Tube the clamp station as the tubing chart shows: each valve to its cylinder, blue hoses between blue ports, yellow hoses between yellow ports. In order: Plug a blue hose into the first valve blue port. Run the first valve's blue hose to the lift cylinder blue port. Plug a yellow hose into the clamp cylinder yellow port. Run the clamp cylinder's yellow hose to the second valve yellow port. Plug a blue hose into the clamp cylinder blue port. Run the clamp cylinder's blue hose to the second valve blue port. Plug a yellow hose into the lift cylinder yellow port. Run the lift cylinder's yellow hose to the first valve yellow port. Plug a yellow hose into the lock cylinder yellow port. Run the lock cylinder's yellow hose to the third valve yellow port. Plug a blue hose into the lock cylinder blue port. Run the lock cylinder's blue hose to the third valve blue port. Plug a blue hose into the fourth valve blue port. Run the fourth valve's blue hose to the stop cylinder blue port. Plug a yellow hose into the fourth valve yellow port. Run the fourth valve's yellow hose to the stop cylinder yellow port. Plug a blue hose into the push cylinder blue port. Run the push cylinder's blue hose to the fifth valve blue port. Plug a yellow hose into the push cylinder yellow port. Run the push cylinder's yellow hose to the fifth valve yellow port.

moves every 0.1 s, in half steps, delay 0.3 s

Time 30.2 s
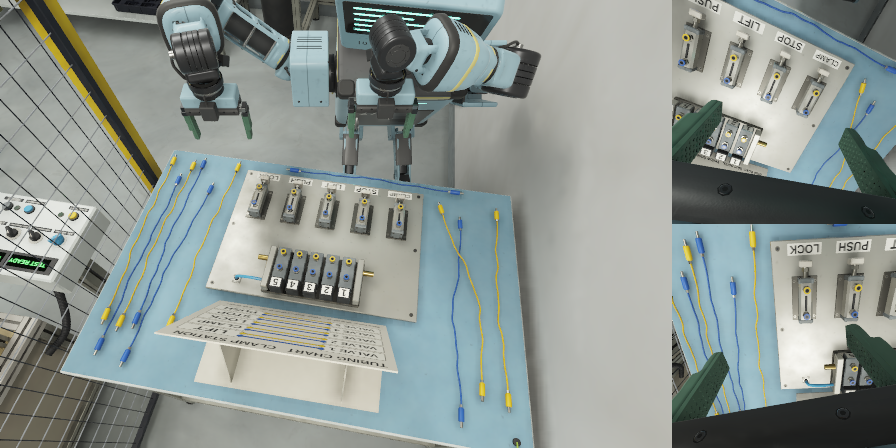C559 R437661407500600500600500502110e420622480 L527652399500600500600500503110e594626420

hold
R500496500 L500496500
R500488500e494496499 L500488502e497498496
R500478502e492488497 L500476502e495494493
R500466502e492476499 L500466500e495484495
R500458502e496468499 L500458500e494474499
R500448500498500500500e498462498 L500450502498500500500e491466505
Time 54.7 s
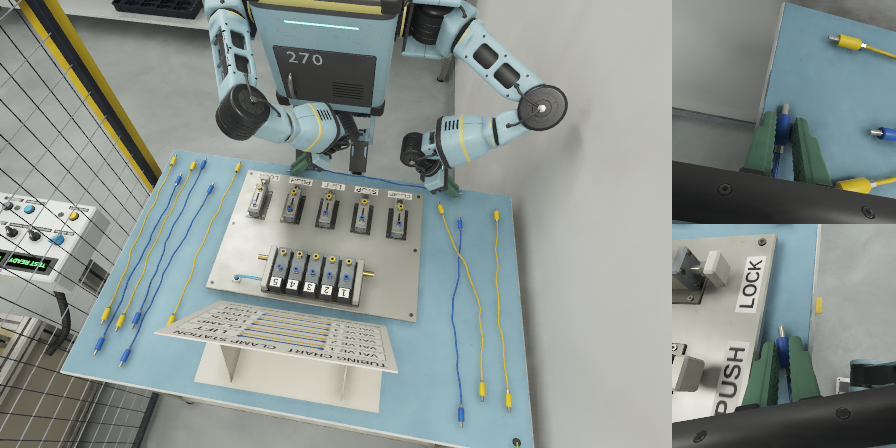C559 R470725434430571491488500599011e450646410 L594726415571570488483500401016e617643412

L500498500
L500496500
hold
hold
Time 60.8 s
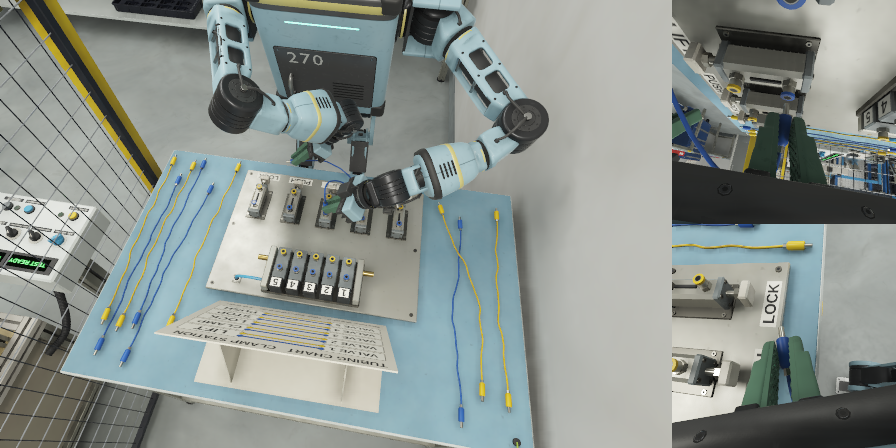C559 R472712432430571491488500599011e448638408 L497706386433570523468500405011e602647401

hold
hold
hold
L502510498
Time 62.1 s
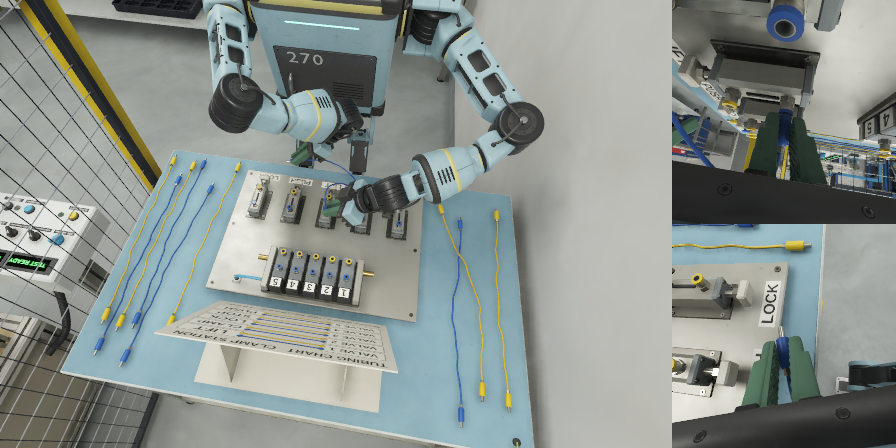C559 R472712432430571491488500599011e448638408 L497711387432569523468500405011e602650402

L502502498499498496500
hold
hold
hold
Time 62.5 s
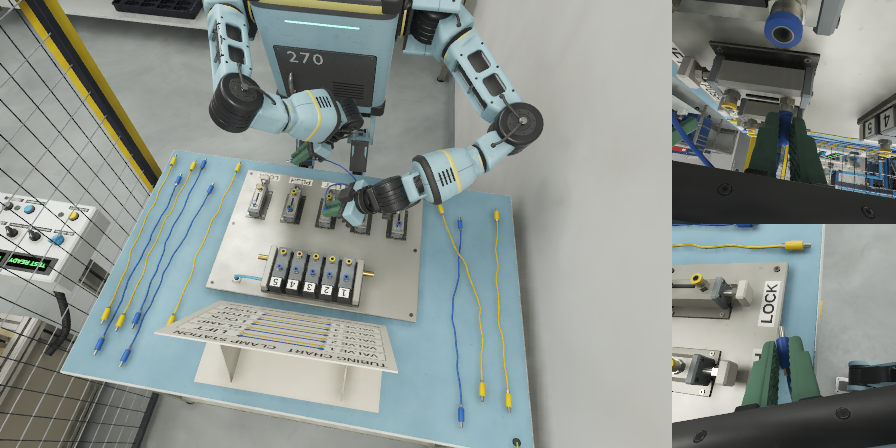C559 R472712432430571491488500599011e448639408 L497711387431568524467500405011e602651402

hold
L502500498500500498500
L502496498
hold
hold
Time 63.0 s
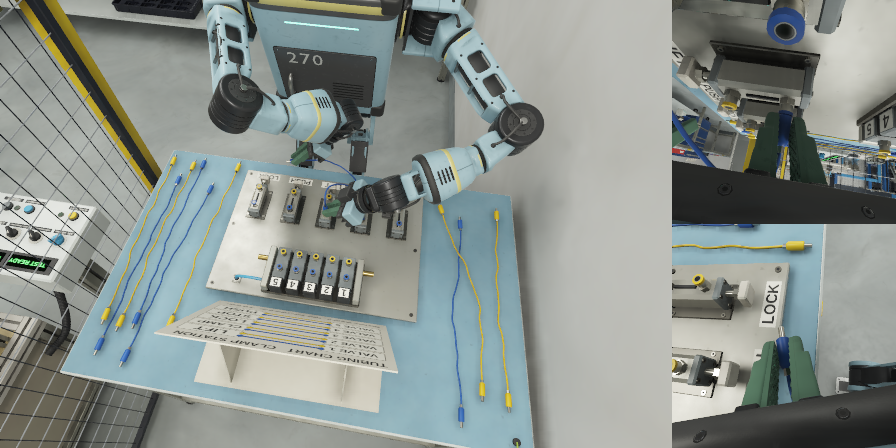C559 R471712432430571491488500599011e448638407 L497711387432569523468500405011e602650402

hold
L500500500
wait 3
L500500500500500500517
hold
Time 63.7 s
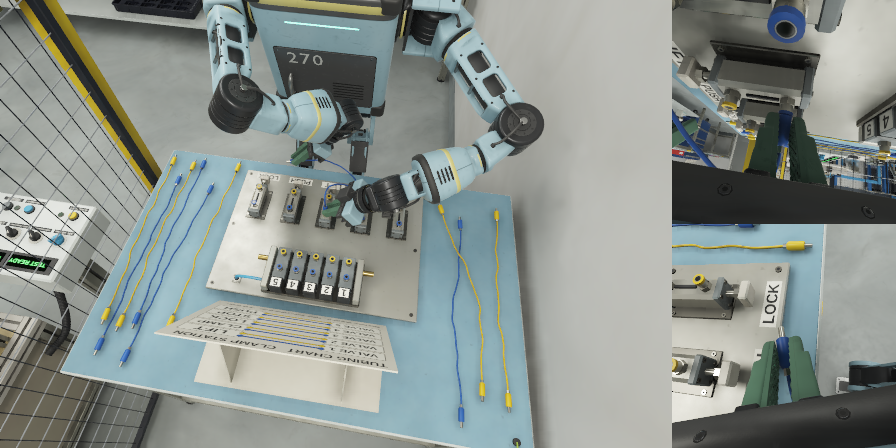C559 R472712432430571491488500599011e448638407 L497711387432570523468500405011e602650402

hold
hold
R500498500 L504494499
R500492500 L514478496
R500480500 L523456491500500498500
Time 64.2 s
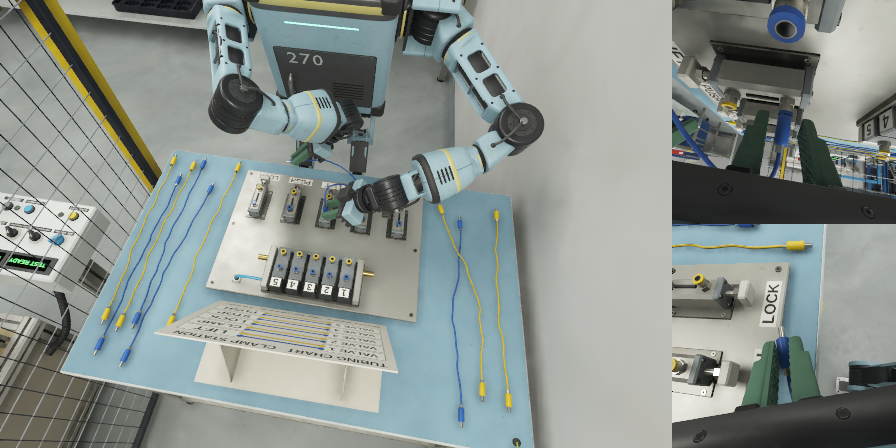C559 R472712432430571491488500599011e448638407 L497711387432570523468500405028e602650402

R501462496501502496500 L529432490
R505444489501502492500e487436492 L531414492497502496500
R507430479502504484500e479404493 L527406490497502492500
R512420466503508477500e461392497 L527404490497502490540
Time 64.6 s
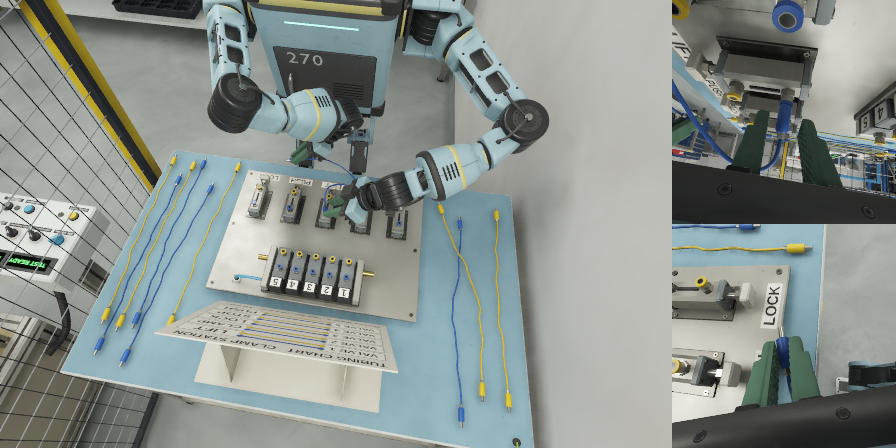C559 R472710432430571491488500599011e448637407 L500706386433570523468500405028e604647403

R514420454505510473500e439410500 L535408487496502488540
R519422443502508471500 L546414480496502488540e519448508
R522426435502508469500 L559422472496502488540e522454513
R523428428502510469500 L568430467496502488540e522460517
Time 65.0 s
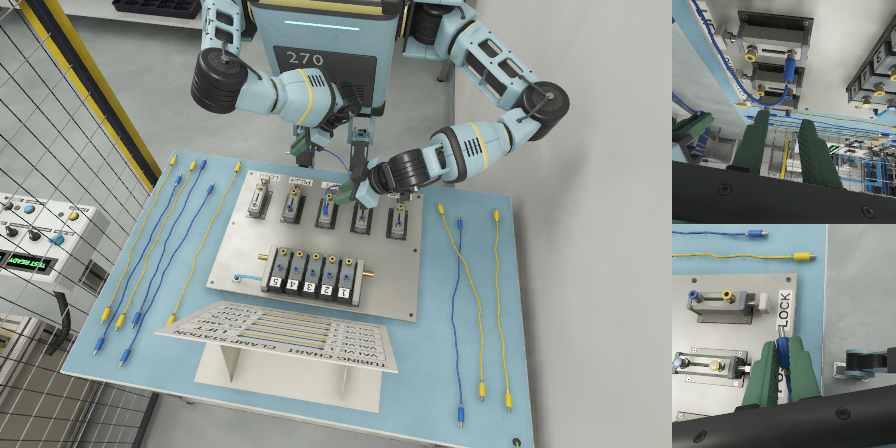C559 R473696428438578494491500600011e442620406 L506686383436574522467500405034e610636404

R524434424502510469500 L576442464496504488533e523468519
R526438422500508470500 L582448461496504488500e521474519
R530444417498508468500 L581450457496502488500e516476516
R531450413498510468500 L576450452496502488500e507476509
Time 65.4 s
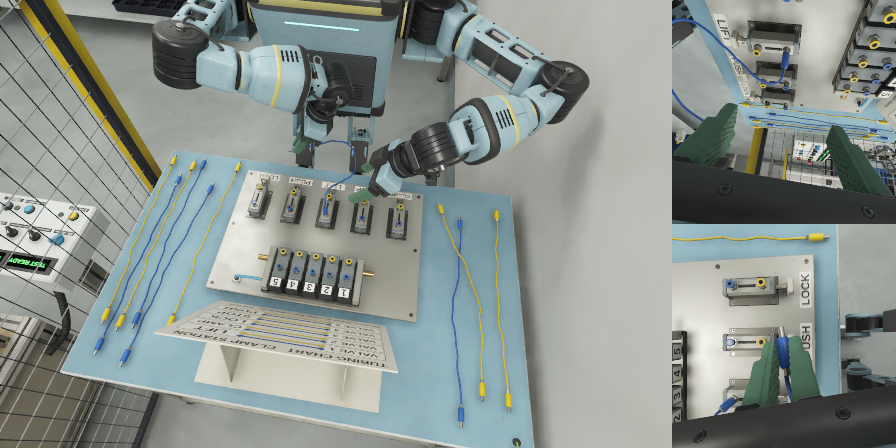C559 R477679414457590499497500600011e427608407 L518669378443580520466500406091e615627406

R534460407498510466500 L567452441496502488500e493476495
R536468405498510466500 L553454426496502488500e477476481
R538478402498510466500 L533464415496502488500e457478463
R539478400496510466500 L514466405494502489500e437474452
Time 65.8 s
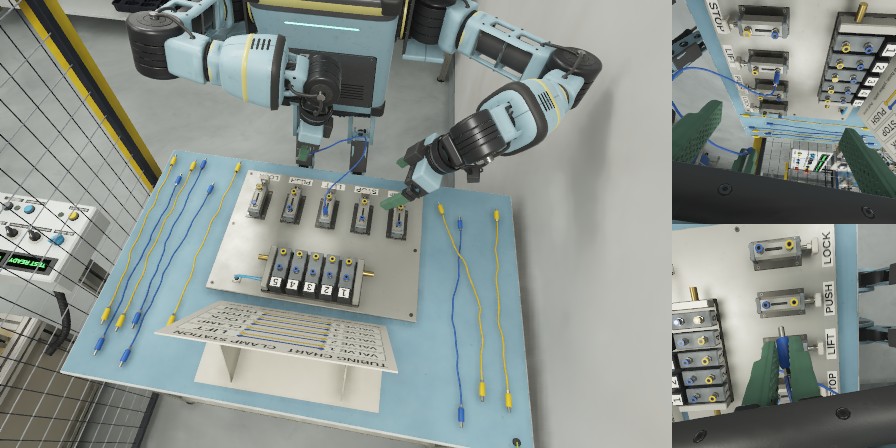C559 R483667397479598501504500600011e419606409 L535658369450585519464500407110e618621410

R539482400496510466500 L497474402494502489500e420472444
R540484402494510467500 L487478403494502489500
R538492408494510469500 L484484407494502489500
R537494414492508469500 L483486416495500491500
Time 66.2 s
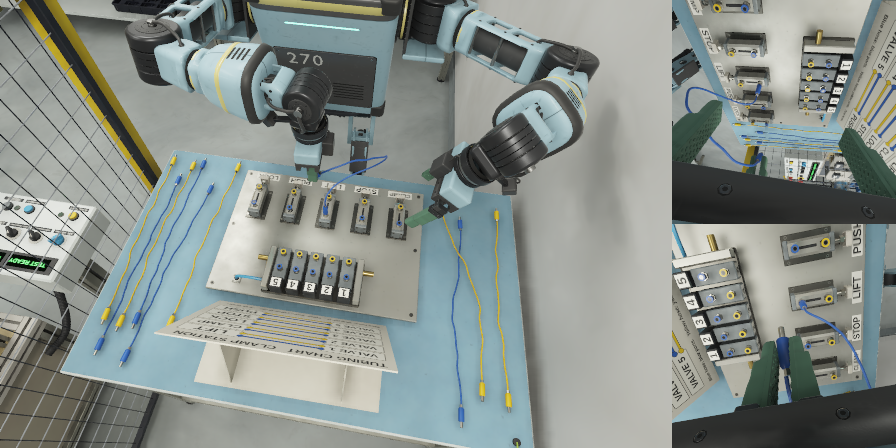C559 R491661376504600500511499599011e419609408 L543649351457589517463500407110e610616403

R541508416492508469500 L485488431497500492500
R544528418492510467500 L490492451
R542556436492512467500e516556496 L494498472
R537578459492510467500e492568501 L498502488498500498500
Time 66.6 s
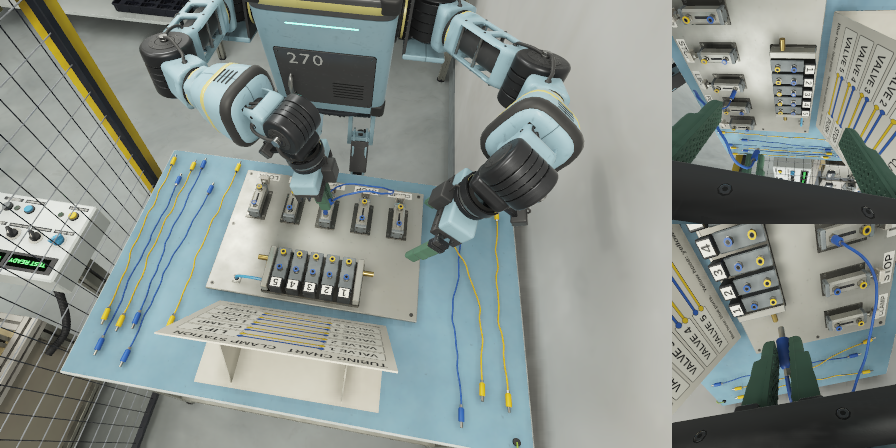C559 R499658356528596495518500598011e425615407 L541644332464592515462500408110e589611393

R528592480492510467500e472580506
R517600492492510467500e463588511
R510600499492508471500
R506596503493506477500
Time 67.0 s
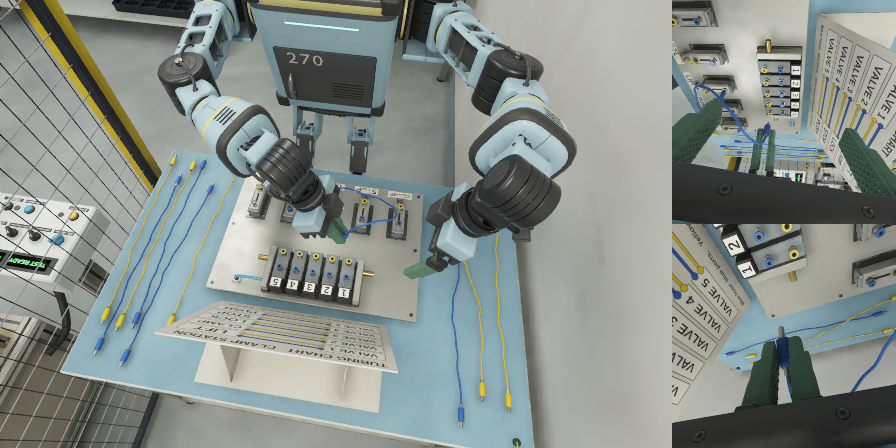C559 R507668341549586488525500597011e429626406 L539643325465593515461500408110e578609389

R504582503494504485500
R504564503 L500500500
R502542502500502498500
R502524502
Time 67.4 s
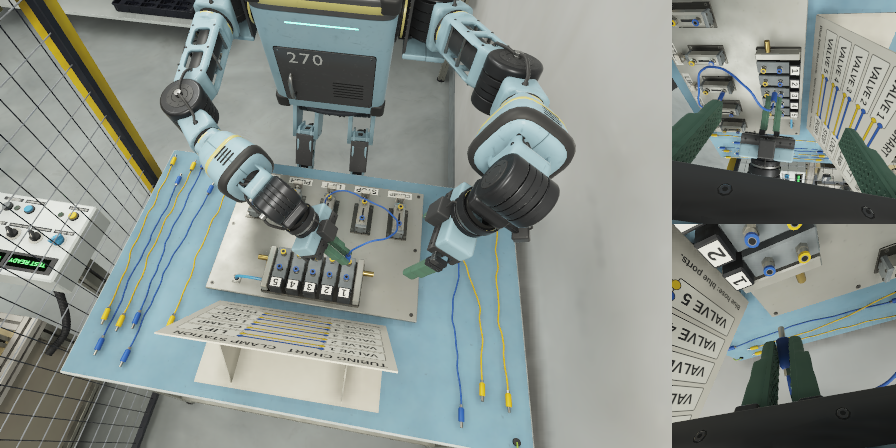C559 R509688340565573479531500595011e422644409 L539643325466593514461500408110e578609390

R500512500500500500500
hold
hold
R500500502
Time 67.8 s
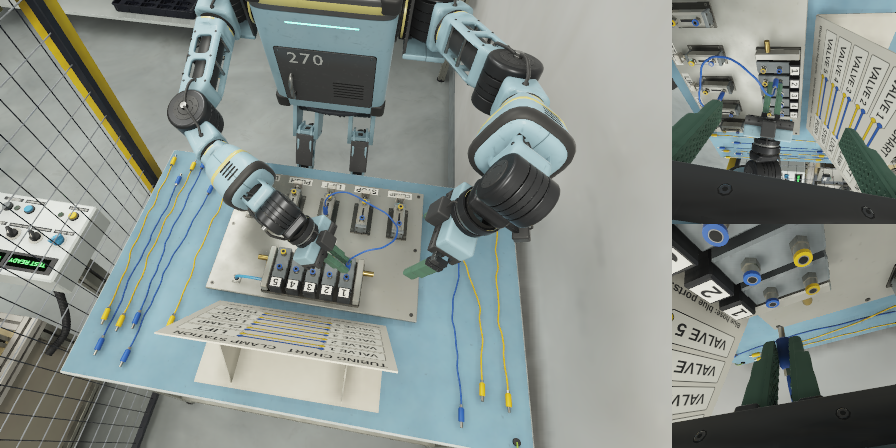C559 R510698340567571477532500595011e423651411 L539643325466593514461500408110e578609390

hold
hold
hold
L498500500
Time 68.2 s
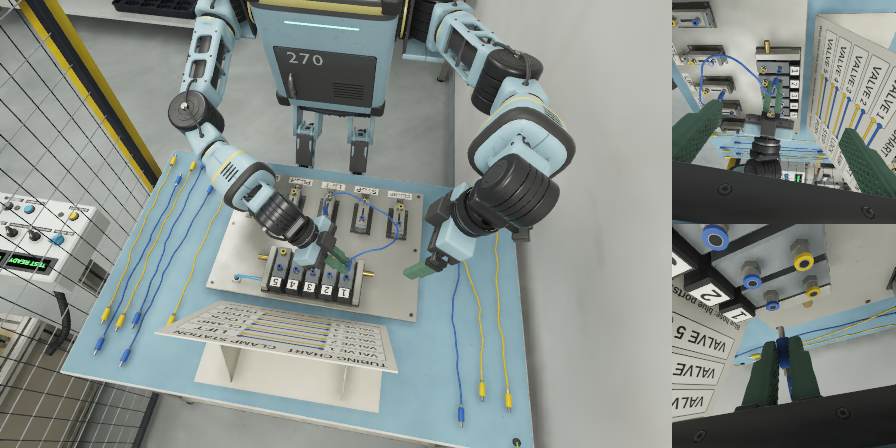C559 R510698340567571477532500595011e423652411 L539643325466593514461500408110e578609390

hold
hold
hold
R499512496
R499522494
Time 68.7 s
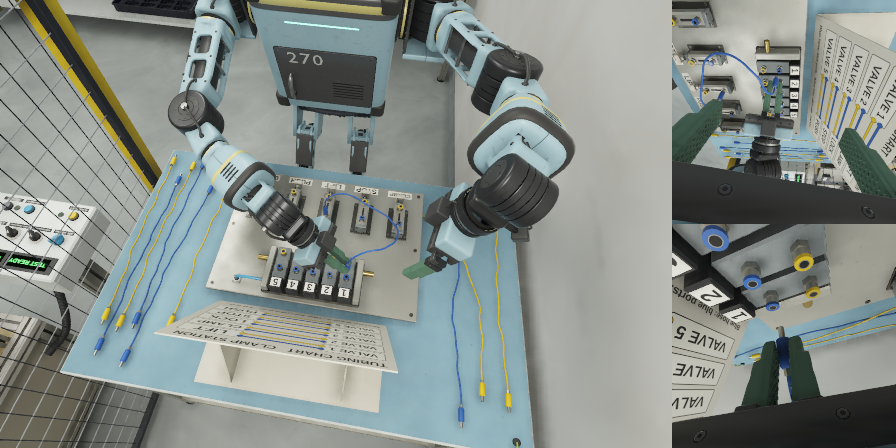C559 R510698340567571478532500595011e423652411 L539643325466593514461500408110e578609389

R499524496
R497518496
R500514498
R500512500
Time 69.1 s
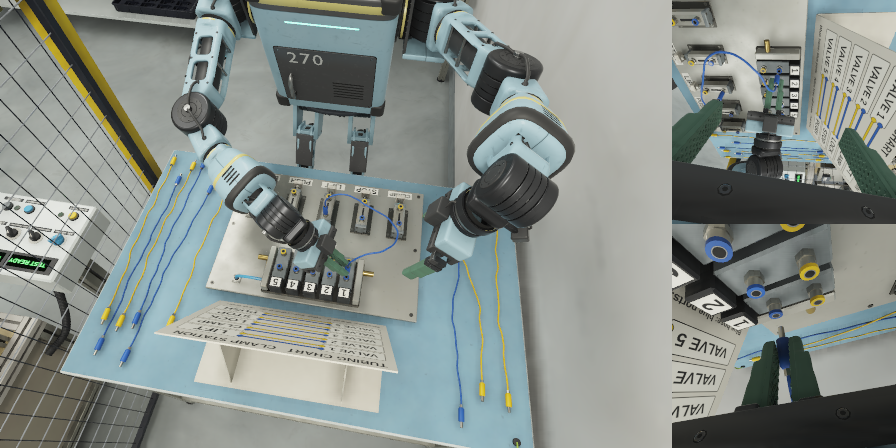C559 R510702339567571478532500595011e424653411 L539643325466593514461500408110e578609389

R500512500
R500512500
R500510500
hold
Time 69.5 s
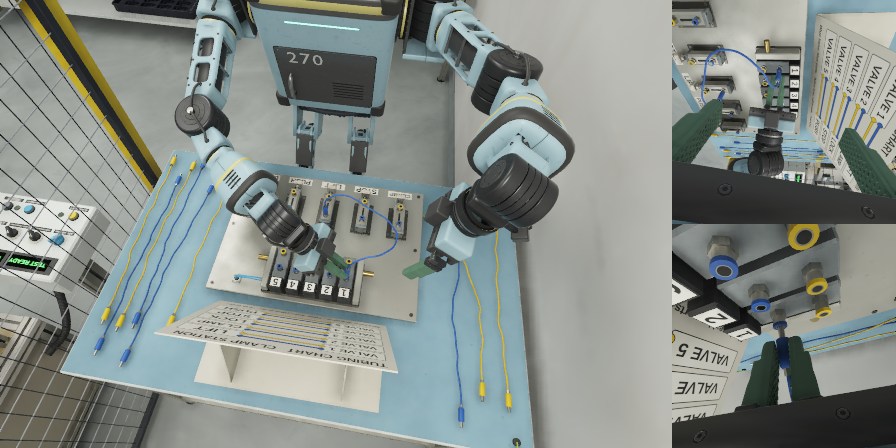C559 R509704339567571477532500595011e425655411 L539643325466593514461500408110e578609389

hold
hold
R500512500
R500516500
R500520500
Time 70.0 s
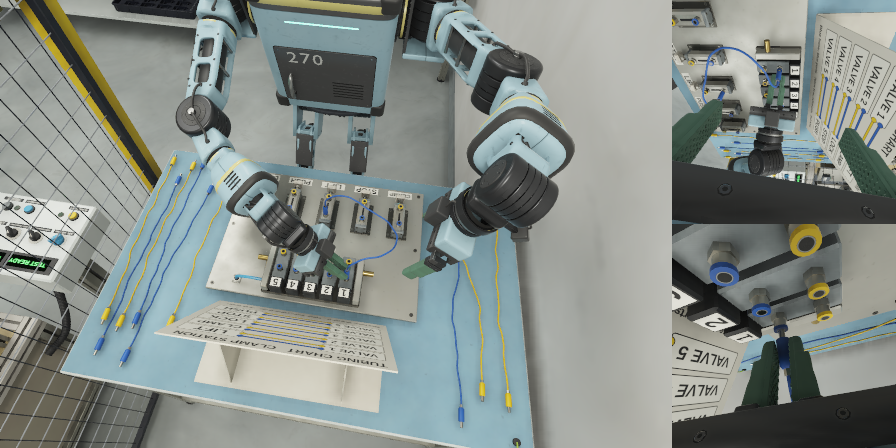C559 R509705339567570477532500595011e426655412 L539643325466593514461500408110e578609389

R500520500
R500524500e506502499
R500528500
R500532500
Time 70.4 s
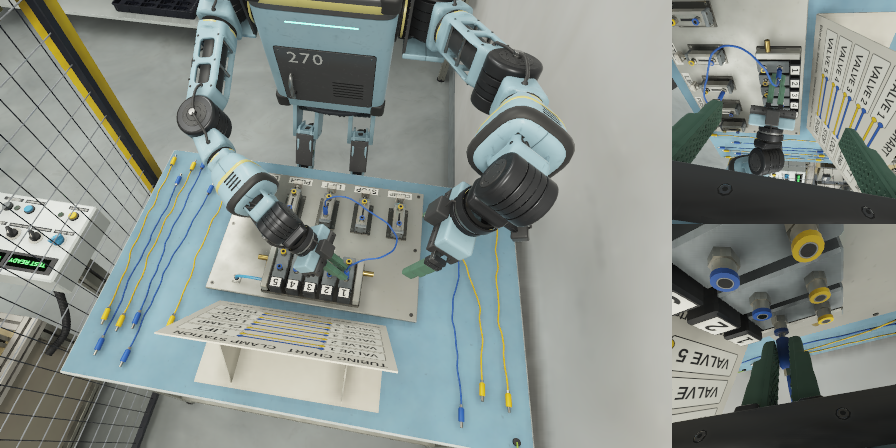C559 R509706339568570477532500595011e426656412 L539643325466593514461500408110e578609389

R500532500
R500534500
R500538500
R500542500
